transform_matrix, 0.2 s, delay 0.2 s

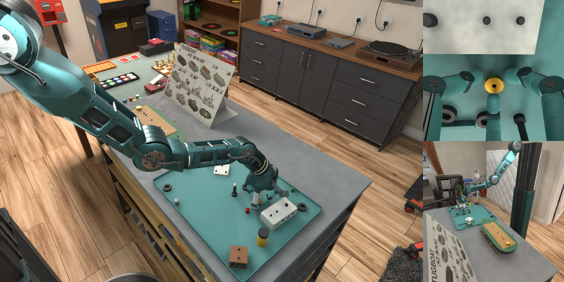R 547 -197 860, 0 -1 -100, -80 60 -1, 33, tips 0 -25 153, 22 13 152, -21 12 152. Base. Camera 42 -527 1586, 52 58 -63, 75 -67 0
matrix: -0.596 -0.803 0.002 0.547 -0.803 0.596 -0.005 -0.197 0.003 -0.005 -1.000 0.860; gripper: 0.033; thumb: 0.000 -0.025 0.153; index: 0.022 0.013 0.152; middle: -0.021 0.012 0.152
base: 0.000 0.000 0.000

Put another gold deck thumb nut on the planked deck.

gripper: 0.019; thumb: 0.000 -0.017 0.153; index: 0.016 0.009 0.152; middle: -0.014 0.009 0.152
